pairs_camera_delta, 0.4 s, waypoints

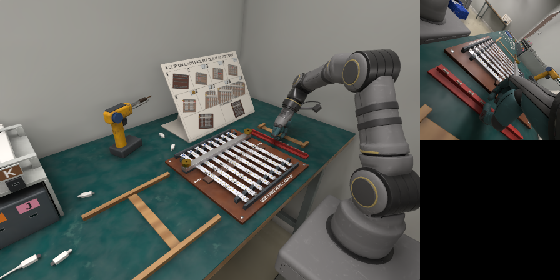R 260 -3 851, -2 85 52, -79 31 -53, 3, tips 15 28 90, 15 51 91, 5 36 62. Base. Camera 450, 2 -85 -52

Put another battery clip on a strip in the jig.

position x=+4 y=+8 z=+2 grip=-1 thumb thumb_x=+0 thumb_y=+0 thumb_z=+0 index index_x=+0 index_y=+0 index_z=+0 middle middle_x=+0 middle_y=+0 middle_z=+0 | base forward=+0 left=+0 turn_left=+0.0
